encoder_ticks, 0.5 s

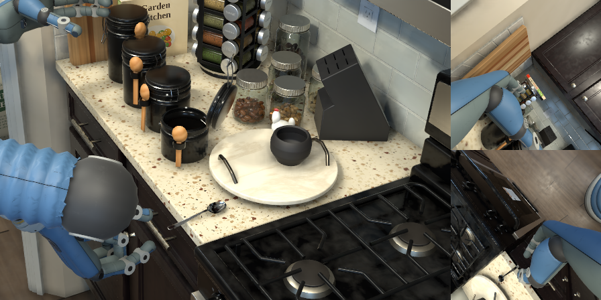R joints 81 37 52 128 12 86 97, 604 -215 921, 98 13 -15, -10 -35 -93, 23, tips 26 39 198, 28 105 200, 11 70 120, -19 64 106. L joints 118 46 14 126 -37 82 52, 702 307 1175, 73 -68 -2, -68 -73 -9, 154, tips 26 17 196, 37 -167 199, 7 -168 200, -22 -169 194. Torso joints 380. Camera 128 -1282 1891, 44 71 -55, 87 -50 5
2972,2464,2645,3508,2179,3026,3154,23,26,39,198,28,105,200,11,70,120,-19,64,106,3387,2570,2202,3484,1624,2981,2642,154,26,17,196,37,-167,199,7,-168,200,-22,-169,194,380

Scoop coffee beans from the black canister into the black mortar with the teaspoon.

2870,2511,2670,3468,1941,2965,3366,8,27,49,198,29,99,200,11,71,120,-19,64,107,3386,2570,2203,3484,1625,2982,2642,154,26,17,196,37,-167,199,7,-168,200,-22,-169,194,380
